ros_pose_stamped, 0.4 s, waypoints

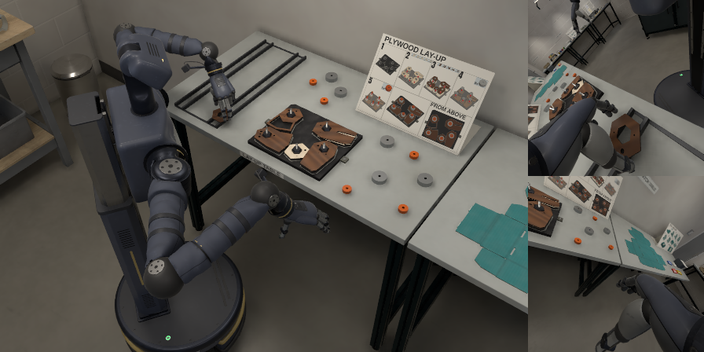R 382 -419 155, 0 0 -100, 100 0 0, 96, tips 15 -12 123, 21 106 124, 4 106 125, -13 107 122, -28 104 102. L 330 306 42, 0 -1 -100, -15 99 -1, 88, tips 15 5 124, 24 -98 126, 7 -99 125, -10 -40 66, -21 -39 60. Base. Camera 39 -1302 1351, 18 67 -72, 95 -31 -4
right_pose: {position: {x: 0.3819, y: -0.4188, z: 0.1550}, orientation: {x: -0.707, y: -0.707, z: 0.000, w: 0.000}}
right_gripper: {position: 0.0960}
right_thumb: {thumb_x: 0.0149, thumb_y: -0.0121, thumb_z: 0.1231}
right_index: {index_x: 0.0211, index_y: 0.1057, index_z: 0.1242}
right_middle: {middle_x: 0.0040, middle_y: 0.1063, middle_z: 0.1253}
right_ring: {ring_x: -0.0125, ring_y: 0.1067, ring_z: 0.1216}
right_little: {little_x: -0.0281, little_y: 0.1044, little_z: 0.1022}
left_pose: {position: {x: 0.3301, y: 0.3061, z: 0.0415}, orientation: {x: -0.077, y: 0.997, z: -0.003, w: 0.000}}
left_gripper: {position: 0.0883}
left_thumb: {thumb_x: 0.0153, thumb_y: 0.0047, thumb_z: 0.1245}
left_index: {index_x: 0.0237, index_y: -0.0982, index_z: 0.1257}
left_middle: {middle_x: 0.0066, middle_y: -0.0989, middle_z: 0.1254}
left_ring: {ring_x: -0.0096, ring_y: -0.0402, ring_z: 0.0659}
left_little: {little_x: -0.0210, little_y: -0.0387, little_z: 0.0599}
base: {forward: 0.0000, left: 0.0000, turn_left: 0.000}

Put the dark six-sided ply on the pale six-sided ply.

right_pose: {position: {x: 0.3818, y: -0.4191, z: 0.1550}, orientation: {x: -0.707, y: -0.707, z: 0.000, w: 0.000}}
right_thumb: {thumb_x: 0.0149, thumb_y: -0.0120, thumb_z: 0.1231}
left_pose: {position: {x: 0.3308, y: 0.3062, z: 0.0245}, orientation: {x: -0.077, y: 0.997, z: -0.003, w: 0.001}}
left_gripper: {position: 0.0885}
left_thumb: {thumb_x: 0.0152, thumb_y: 0.0047, thumb_z: 0.1244}
left_index: {index_x: 0.0237, index_y: -0.0988, index_z: 0.1257}
left_middle: {middle_x: 0.0066, middle_y: -0.0987, middle_z: 0.1254}
left_ring: {ring_x: -0.0097, ring_y: -0.0403, ring_z: 0.0656}
left_little: {little_x: -0.0208, little_y: -0.0386, little_z: 0.0599}
